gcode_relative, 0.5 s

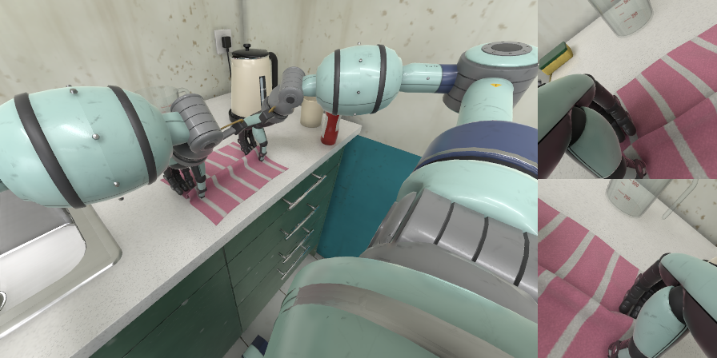R 473 -418 15, 0 0 -100, 100 4 0, 32, tips 15 19 125, 21 67 125, 4 66 125, -12 60 122. L 471 -224 15, -1 -2 -100, -100 -4 1, 29, tips 15 -22 125, 21 -65 125, 4 -65 125, -12 -61 122. Camera 101 -62 348, 51 -58 -64, -75 -67 1

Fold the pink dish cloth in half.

T1 G91 G1 X0.3 Y0.4 Z0.2 A0.0 B0.0 C0.0 S15.7
T1 M100 (thumb) 0.1 4.4 -0.1
T1 M100 (index) -0.1 -5.9 -0.2
T1 M100 (middle) 0.0 -6.1 0.0
T1 M100 (ring) 0.0 -8.2 0.1
T2 G91 G1 X0.0 Y-0.3 Z0.2 A0.0 B0.0 C0.0 S16.4
T2 M100 (thumb) -0.2 0.1 -0.7
T2 M100 (index) 0.0 7.1 -0.1
T2 M100 (middle) 0.1 6.6 0.0
T2 M100 (ring) 0.0 7.7 0.1
